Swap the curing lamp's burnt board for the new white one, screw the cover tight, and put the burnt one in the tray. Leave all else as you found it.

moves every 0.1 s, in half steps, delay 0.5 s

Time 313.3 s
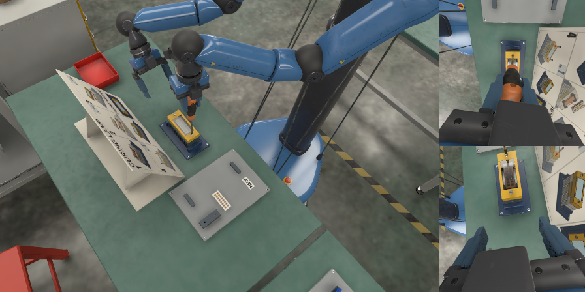C561 R456719420538582457424501435092e511659467 L485689383500600501412501453031e563648390

hold
hold
hold
hold
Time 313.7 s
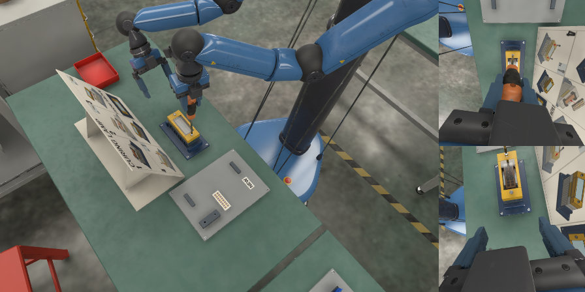C561 R456719420538582457424500435092e511659467 L485688383501600501412501453031e562647390

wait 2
L500500502498520500500
L500498502498554500500
L500498500500576500500
L500498500500582500500
L502500500500582500500
L502498500500582500500
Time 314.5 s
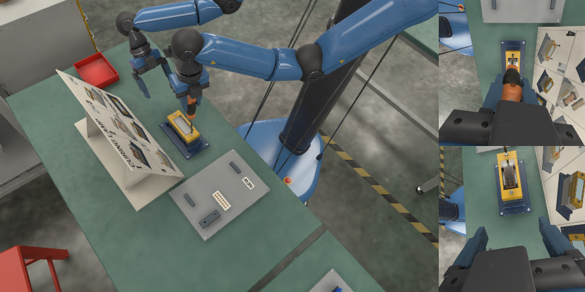C561 R456719420538582457424501435092e511659467 L485687383501600501409501459031e562647390

L502498500500584500500
L500498500500584500500
L502500500500582500500
L500500500500582500500
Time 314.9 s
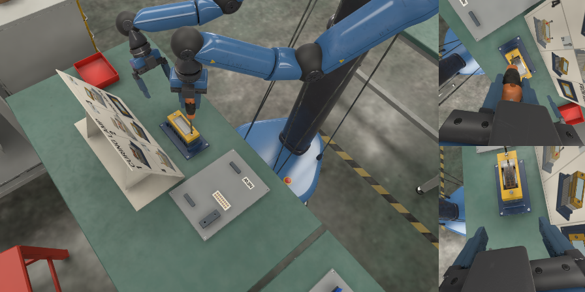C561 R456719420538582457424501435092e511659467 L485687383501600500402501518031e562647390

L500500500500584500500
L500498502498584500500
L500498502498584500500
L500498500500584500500
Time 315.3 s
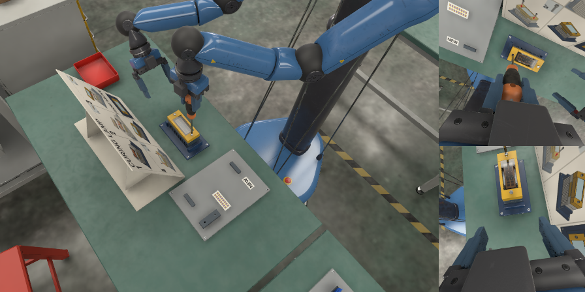C561 R456719420538582457424501435092e511659467 L485687383500600500432501573031e562647390

L502498500500582500500
L500498498500582500500
L500500498500584500500
L500498498500584500500
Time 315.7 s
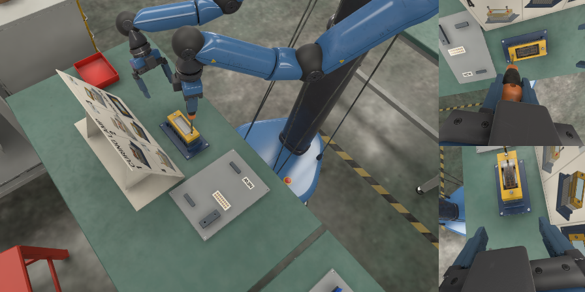C561 R456719420538582457424501435092e511659467 L485687383500600499489501599031e563648390

L500498504498584500500
L500498504498584500500
L500500500500564500500
L500500500500530500500
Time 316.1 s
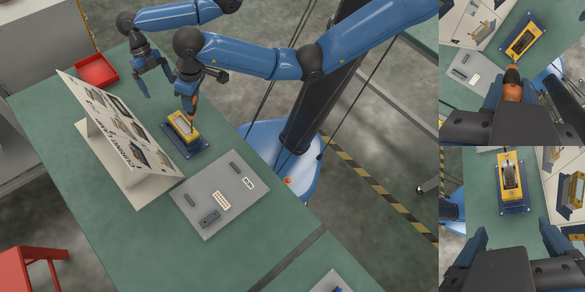C561 R456719420538582457424501435092e511659467 L485687383499600499551501586031e563648390

L500498500
hold
hold
hold
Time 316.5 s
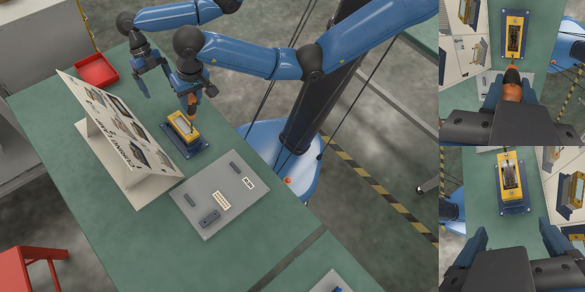C561 R456719420538582457424501435092e511659467 L485687383499600499590501544031e563648390

L500500502
L500502502
L500504500
L502506500
L502506500
L500504500
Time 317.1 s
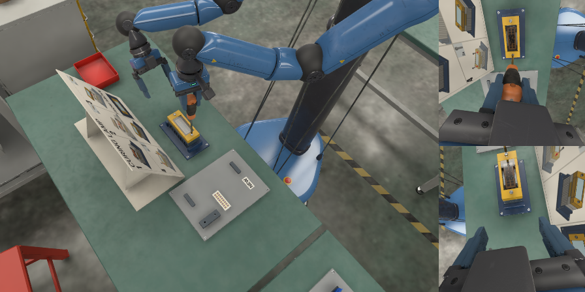C561 R456719420538582457424501435092e511659467 L485687383499600499591501541031e563648390

L500504500
hold
hold
hold
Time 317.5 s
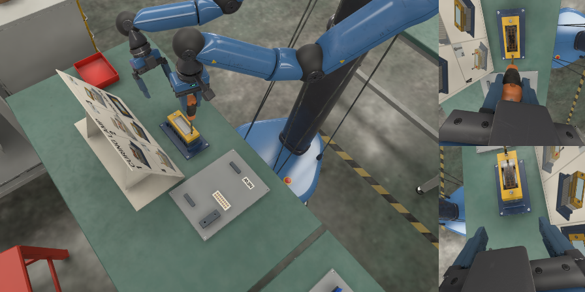C561 R456719420538582457424501435092e511659467 L485689383499600499591501541031e563648390

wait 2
L502506500
hold
L500508500
L500508500
L500508498502488500500
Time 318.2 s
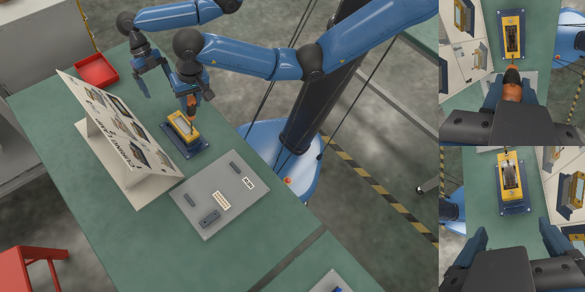C561 R456719420538582457424500435092e511659467 L485689383499600499591501541031e563648390

L500508498502468500500
L500508500500452500500
L502508500500448500500
L502510500500448500500
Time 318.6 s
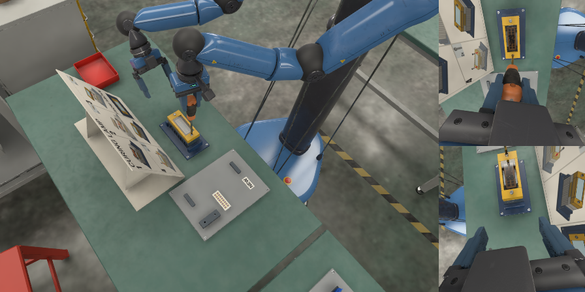C561 R456719420538582457424500435092e511659467 L485689383499600499591501541031e563648390

L502508502500446500500
L502508502500446500500
L502508498502448500500
L502508498502448500500
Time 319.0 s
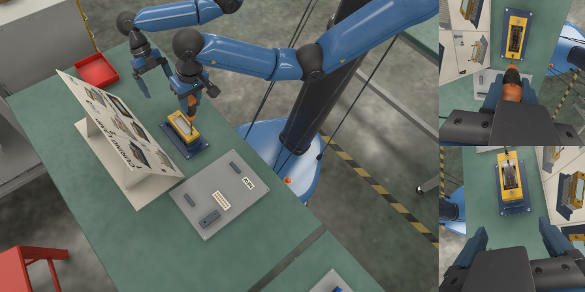C561 R456719420538582457424500435092e511659467 L485689383499600499574501567031e563648390

L502508498502446500500
L502510502500446500500
L498508502500446498500
L498508502500448498500
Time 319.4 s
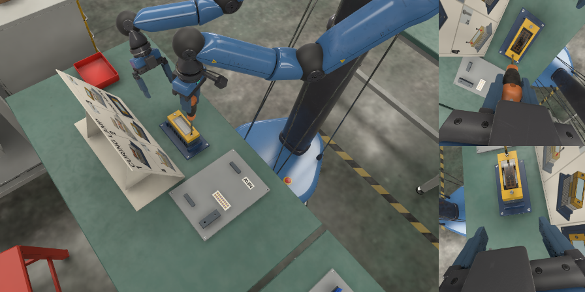C561 R456719420538582457424500435092e511659467 L485689383499600499542502591031e563648390

L502508498502448500500
L504510498502446502500
L502510500500446500500
L502510500500448500500
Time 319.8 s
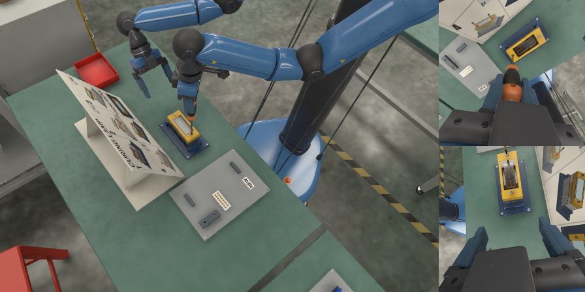C561 R457718420537582457424500435092e511659467 L485689383500600498503502600031e562647390

L502508502500448500500
L502508502500446500500
L502510498502446500500
L502510498502448500500
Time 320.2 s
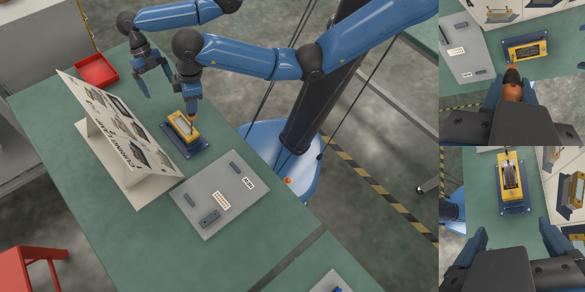C561 R456719420538582457424500435092e511659467 L485689383500600499464501593031e562647390

L502508502500448500500
L498508500500446498500
L498508498502446498500
L502510502500448500500
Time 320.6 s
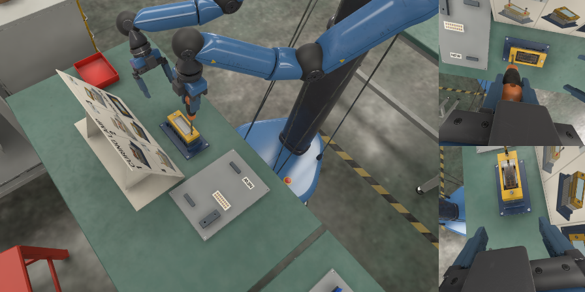C561 R456719420538582457424500435092e511659467 L485689383500600499430501572031e563648390

L502510500500448500500
L502510500500446500500
L502508500500446500500
L502510500500448500500
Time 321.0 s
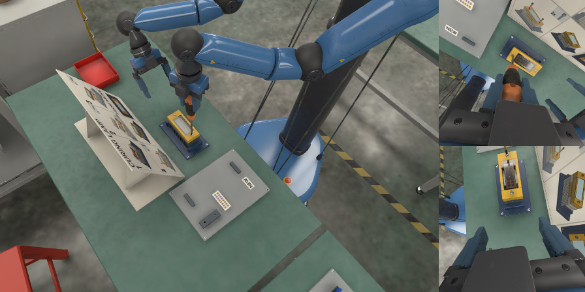C561 R456719420538582457424500435092e511659467 L485689383501600500408501539031e562647390

L502510500500448500500
L502510500500446500500
L502510500500446500500
L502504500500462500500
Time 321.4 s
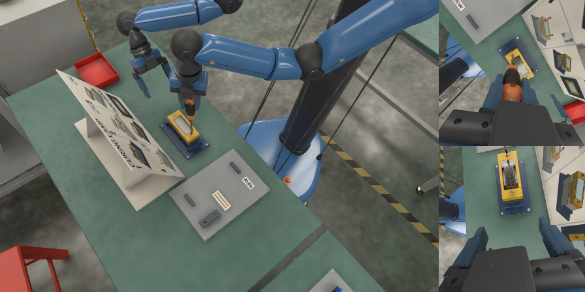C561 R456719420538582457424500435092e511659467 L485689383501600500400501500031e562647390

L502498500500486500500
L502498500500502500500
L502498500500508500500
L502496500500508500500
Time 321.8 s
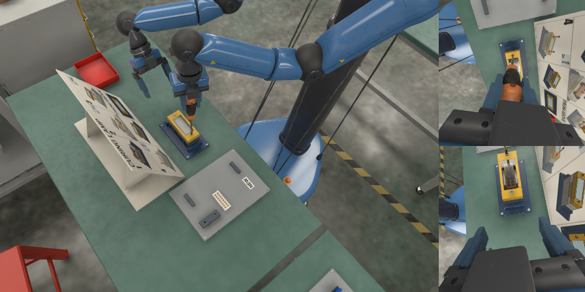C561 R456719420538582457424500435092e511659467 L485689383501600500408501461031e562647390

hold
L500494500
L500494500
hold
